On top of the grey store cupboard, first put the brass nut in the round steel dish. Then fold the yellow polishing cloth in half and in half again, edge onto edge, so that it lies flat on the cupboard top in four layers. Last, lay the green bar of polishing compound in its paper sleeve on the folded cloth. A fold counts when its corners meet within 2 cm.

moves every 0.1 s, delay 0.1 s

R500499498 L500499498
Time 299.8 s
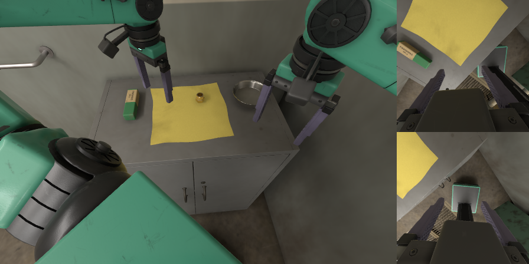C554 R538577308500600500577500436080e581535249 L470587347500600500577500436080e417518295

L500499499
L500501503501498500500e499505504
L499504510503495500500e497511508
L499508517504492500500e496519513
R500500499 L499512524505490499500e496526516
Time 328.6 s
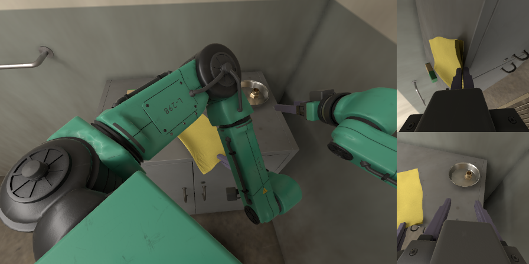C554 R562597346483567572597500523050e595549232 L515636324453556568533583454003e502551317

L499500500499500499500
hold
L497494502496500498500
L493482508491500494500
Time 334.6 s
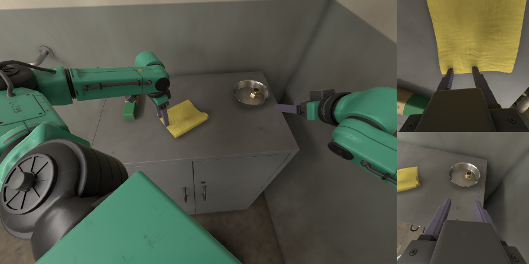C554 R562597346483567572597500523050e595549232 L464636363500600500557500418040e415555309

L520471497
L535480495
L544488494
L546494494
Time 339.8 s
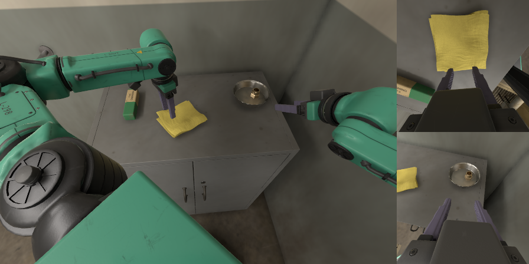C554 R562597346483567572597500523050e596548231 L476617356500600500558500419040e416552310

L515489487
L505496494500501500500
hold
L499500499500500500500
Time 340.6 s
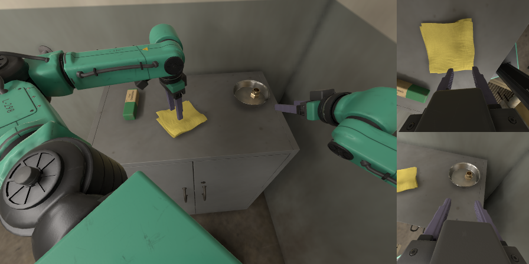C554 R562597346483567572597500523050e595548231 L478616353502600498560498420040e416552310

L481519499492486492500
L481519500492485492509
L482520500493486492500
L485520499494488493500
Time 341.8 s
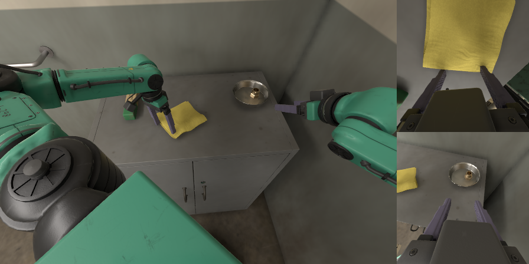C554 R562597346483567572597500523050e595549232 L468636354510599493577488438074e412553306

L501504496505504506500
L501503496504503505500
hold
L500501496
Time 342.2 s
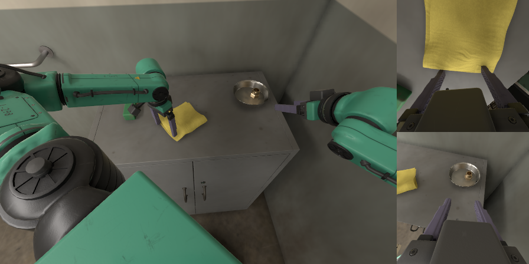C554 R562597346483567572597500523050e595549232 L468636353503600498575496434078e413553307

L499490497
L499477499500501502500
L500468503501503502500
L501466508501505501500
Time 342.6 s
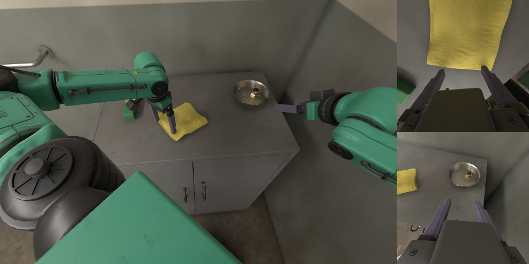C554 R562597345483567572597500523050e595548231 L468628353502600499574498433078e412553305

L501470517501508501500
L501474527501511501497
L501476531501513501500
L501478530501513501500
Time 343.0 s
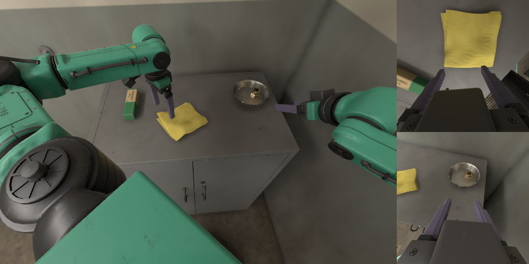C554 R562597346483567572597500523050e595549231 L468616364501600499563499422077e416552310

L501486517501508501500
L501494504
hold
hold
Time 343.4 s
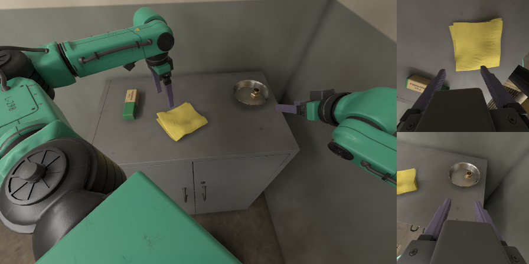C554 R562597345483567572597500523050e595548231 L469612368500600500557500418075e418551313

hold
hold
L491498501500493500500
L482497502500485500500
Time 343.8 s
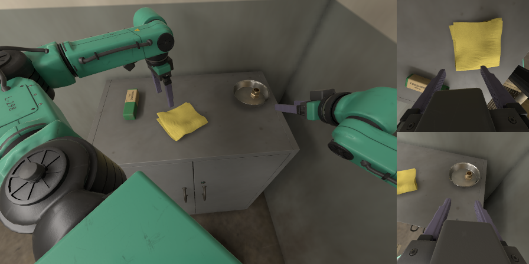C554 R562597345483567572597500523050e595548231 L467612369500600500561500420075e418551312

L479497503500483500500
L480497503501483500497
L481497503501483500497
L480497503500483500500
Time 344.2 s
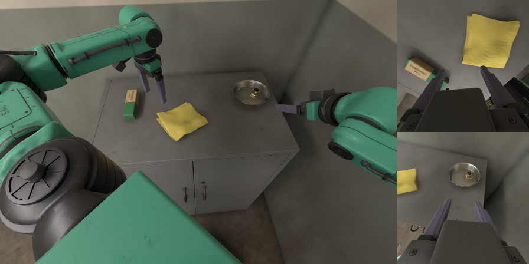C554 R562597345483567572597500523050e596549231 L458611371500600500579500439072e415551309

L480497503500483500500
L480497503500483500500
L480497503500483500500e498504497
L480496503500483501500e499504497
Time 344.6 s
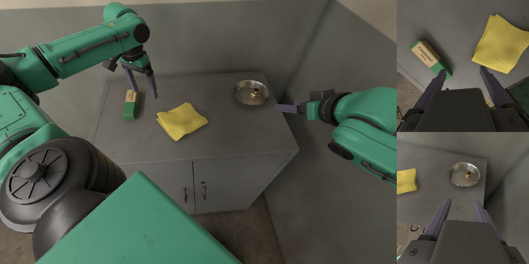C554 R562597345483567572597500523050e596548231 L449610373501600500592499462072e413552307

L480496503500483501500e499502498
L481497503500484500500e499500498
L480497503500484500500e500500498
L480497503500483500497e499500498
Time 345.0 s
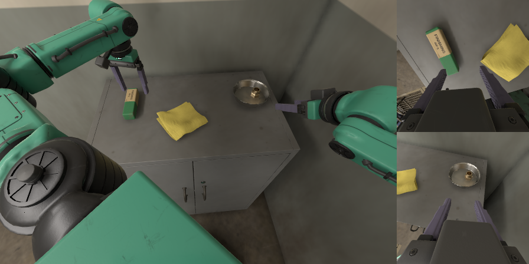C554 R562597345483567572597500523050e596548231 L440609375500600500599500487072e412552305

L480499504500483500500e500501499
L480502506501484501500
L481509512501486501500
L484516516500490500500
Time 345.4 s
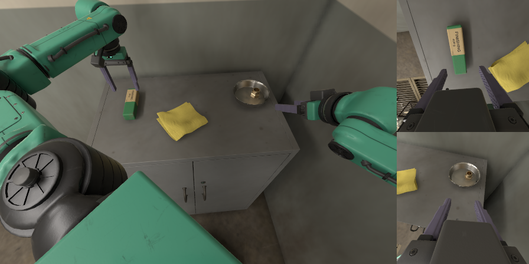C554 R562597346483567572597500523050e596548231 L432611379500600500599500511069e413553306

L491512511500495500500
L497503503
hold
L500498498501500500500
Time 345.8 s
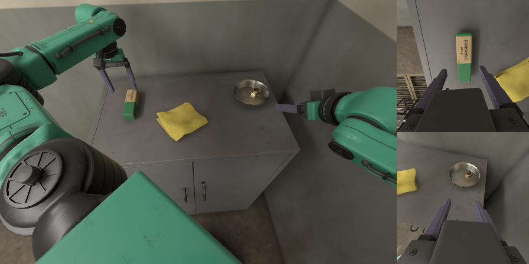C554 R562597345483567572597500523050e596548231 L429614382500600500599500516069e415552308

hold
L500502499
L502516500500503500500
L503530501500505500500
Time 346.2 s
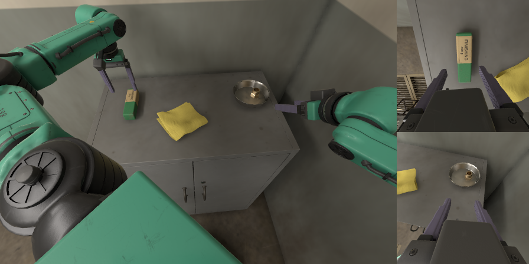C554 R562597345483567572597500523050e596548231 L429618382500600500599500514069e415552309

L502533501500505500500
L501530500501503500500
L500526499501502500500
L500521498
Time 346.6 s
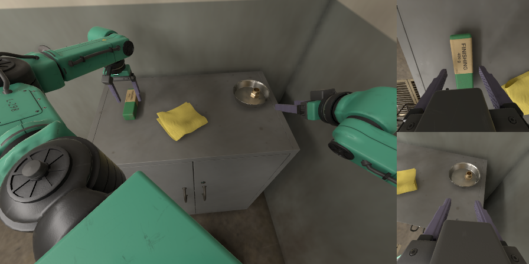C554 R562597345483567572597500523050e596548231 L430632383500600500600500509069e417553311

L500511498
hold
hold
L500498499500500500492
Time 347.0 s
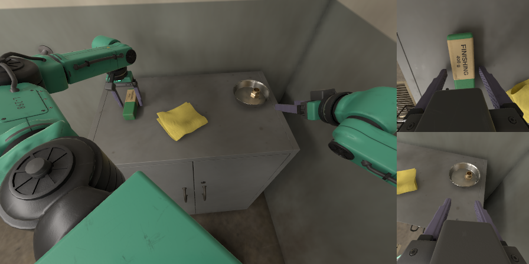C554 R562597345483567572597500523050e596548231 L430635383500600500600500508069e418553312

hold
hold
L500499498501500500492
hold
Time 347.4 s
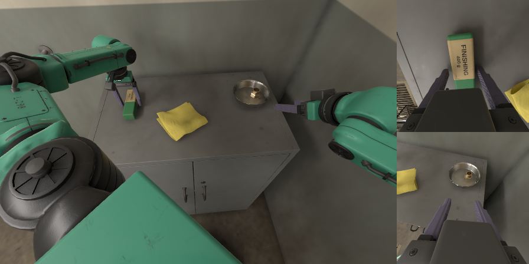C554 R562597345483567572597500523050e596548231 L430635383500600500600500508053e418553311

L500499498500500500492
L501499499
L500499499500500500492
hold
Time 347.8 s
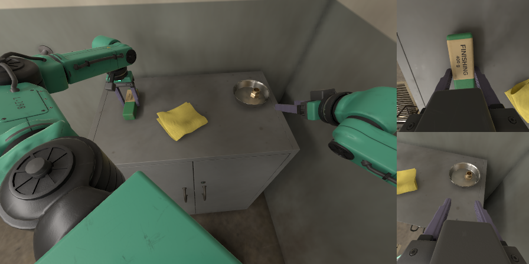C554 R562597345483567572597500523050e596548231 L430635383500600500600500508042e418553312

L500498499500500500492
hold
hold
L500498498
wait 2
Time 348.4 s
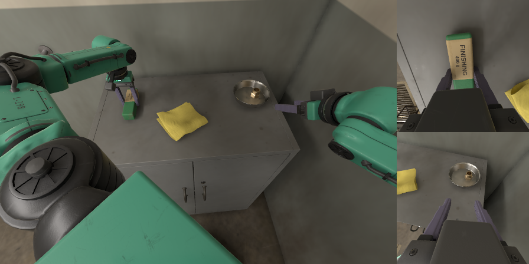C554 R562597345483567572597500523050e596548231 L430635383500600500600500508042e418553312

hold
hold
L501498497
hold
L501497498
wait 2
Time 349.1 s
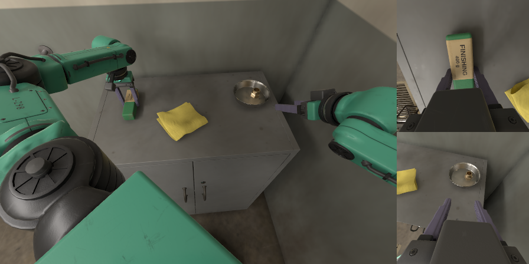C554 R562597345483567572597500523050e596548231 L430635382500600500600500508042e418553311

L505480497
L509463495500499500500
L513457492500496500500
L518459491500493500500
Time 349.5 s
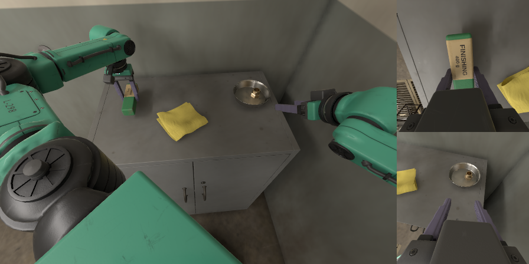C554 R562597345483567572597500523050e596548231 L434623381500600500599500511042e415552308

L522470490500489500500
L524483490500485500500
L523492490500483500500
L523496490500483500500
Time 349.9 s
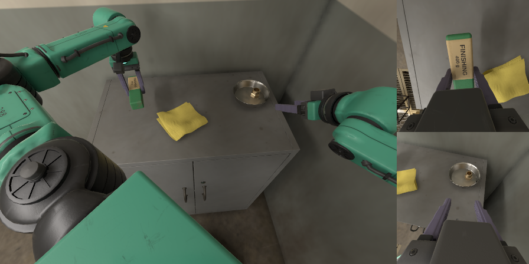C554 R562597345483567572597500523050e596548231 L443615378500600500595500532042e415552308

L522497490500483500500
L522497490500483499500
L522498489500483499500
L523498490500484500500
